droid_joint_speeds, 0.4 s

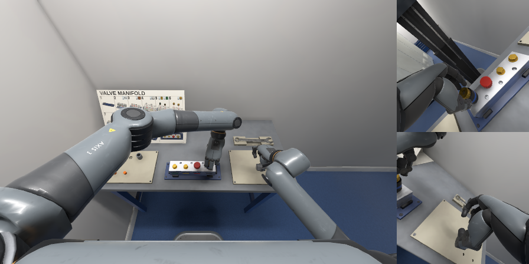R joints -19 39 -18 129 10 -63 34, 434 -270 147, -1 0 -100, 100 1 -1, 16, tips 17 24 107, 26 69 109, 6 44 75, -13 40 66. L joints 75 7 -89 60 111 -92 -129, 450 -55 123, 0 0 -100, 98 -22 0, 34, tips 17 -22 123, 26 -72 125, 6 -72 125, -13 -41 63. Torso joints 867. Base. Head 0 52. Camera 126 -1 752, 62 0 -78, 0 -100 0

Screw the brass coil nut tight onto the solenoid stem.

[0.00, 0.00, 0.00, 0.00, 0.00, 0.00, 0.00, 0.83, 0.000, 0.000, 0.000, 0.000, 0.000, 0.000, 0.000, 0.000, 0.000, 0.000, 0.000, 0.000, -0.17, 0.76, 0.07, 0.84, 0.16, 1.17, 1.67, 0.64, 0.000, 0.000, 0.000, 0.000, 0.000, 0.000, 0.000, 0.000, 0.000, 0.000, 0.000, 0.003, 0.001, 0.000, 0.000, 0.000, 0.00, 0.00]
